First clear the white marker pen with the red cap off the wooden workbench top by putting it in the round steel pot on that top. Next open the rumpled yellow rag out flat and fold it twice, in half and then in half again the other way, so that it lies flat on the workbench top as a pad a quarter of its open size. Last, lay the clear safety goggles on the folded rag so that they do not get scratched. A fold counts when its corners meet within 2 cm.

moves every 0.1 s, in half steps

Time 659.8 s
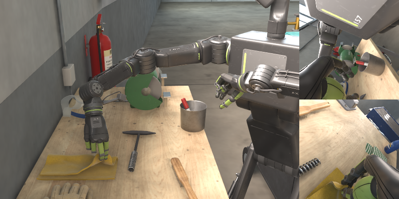C523 R459646483500600500526500404001t514534625i524550626m507551626r490541557l478542551e494588565 L561609506452582531496534406034t516478625i524429626m506429625r490460566l478461560e638575420

R522446532500492500500r499501499
R518456525r499501499
R513468519499496498500r500502499
R508482510
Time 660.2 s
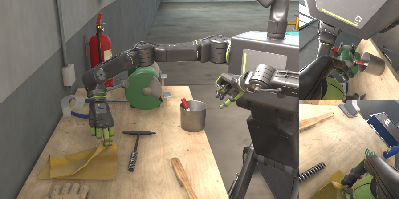C523 R463637488500600500530500405001t515534625i524550626m507551626r490542556l478542551e493584573 L561609506452582531496534406034t516478625i524429626m506429625r490460566l478461560e638575420

Rr500501500
R504496499
hold
hold
hold
